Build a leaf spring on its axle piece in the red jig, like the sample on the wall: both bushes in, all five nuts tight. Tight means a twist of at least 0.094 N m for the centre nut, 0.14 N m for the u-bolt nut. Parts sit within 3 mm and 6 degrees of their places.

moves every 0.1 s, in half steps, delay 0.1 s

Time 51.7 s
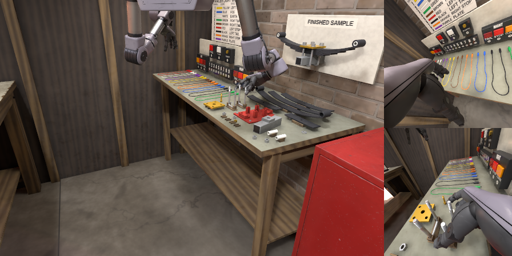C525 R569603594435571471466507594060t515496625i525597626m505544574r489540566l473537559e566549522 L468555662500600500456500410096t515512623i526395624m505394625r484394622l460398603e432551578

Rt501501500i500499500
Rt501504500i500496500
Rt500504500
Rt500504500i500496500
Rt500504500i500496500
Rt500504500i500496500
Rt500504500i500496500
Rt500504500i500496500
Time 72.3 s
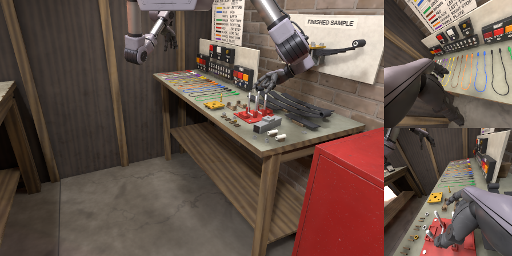C525 R586592561435570472467507594058t515497625i525596626m505544574r489540566l473537559e588532486 L468555662500600500456500410096t515512623i526395624m505394625r484394622l460398603e432551578

Rt500491499i501508499
hold
Ri500503499
hold
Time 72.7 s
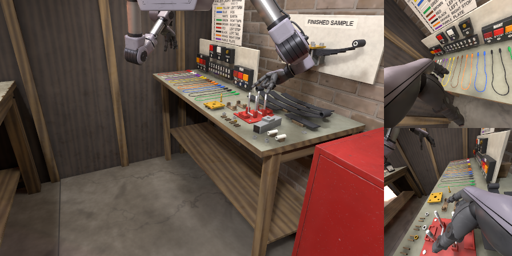C525 R586592561435570472467507594070t515489623i526604625m505544574r489540566l473537559e588532486 L468555662500600500456500410096t515512623i526395624m505394625r484394622l460398603e432551578

hold
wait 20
R500484500
R498468499
R500462496
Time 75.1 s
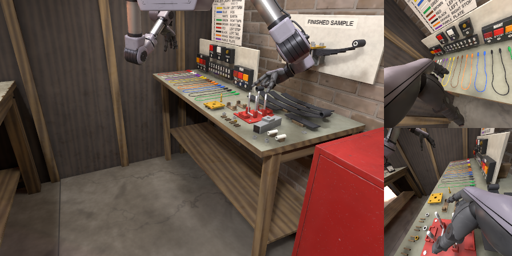C525 R586589561435571472467507594071t515488623i526604625m505544574r489540566l473537559e590530485 L468555662500600500456500410096t515512623i526395624m505394625r484394622l460398603e432551578

R499468497
R500482500
R500492500
hold
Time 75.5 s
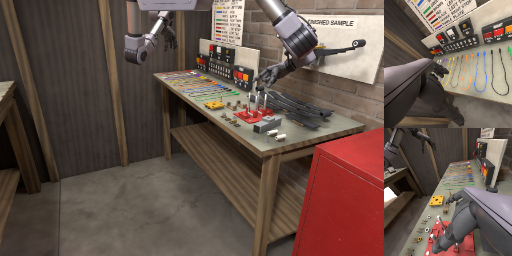C525 R586584561435571472467507594071t515488623i526604625m505544574r489540566l473537559e593527482 L468555662500600500456500410096t515512623i526395624m505394625r484394622l460398603e432551578

hold
hold
B497503505
B491511518
B483521534
